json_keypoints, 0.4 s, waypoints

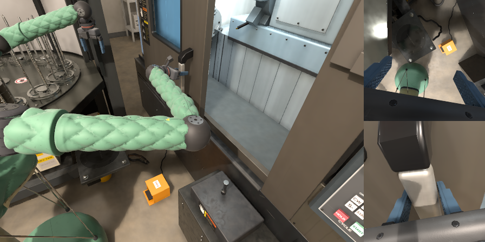R 854 -554 1058, 81 -52 -26, -54 -84 0, 44. L 807 -18 1147, 0 0 -100, 0 -100 0, 110. Camera -178 -833 1580, 74 20 -64, 27 -96 0
{"right": {"points": [756.3, -491.5, 1089.2, 871.3, -526.6, 1057.7, 836.6, -580.9, 1057.7]}, "left": {"points": [806.7, -18.7, 1266.7, 806.6, -83.4, 1146.6, 806.5, 46.6, 1146.9]}}

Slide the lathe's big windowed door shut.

{"right": {"points": [678.6, -573.5, 1088.5, 790.9, -612.8, 1057.1, 761.9, -658.4, 1056.7]}, "left": {"points": [807.0, -18.4, 1266.6, 807.0, -83.1, 1146.4, 806.8, 46.9, 1146.8]}}
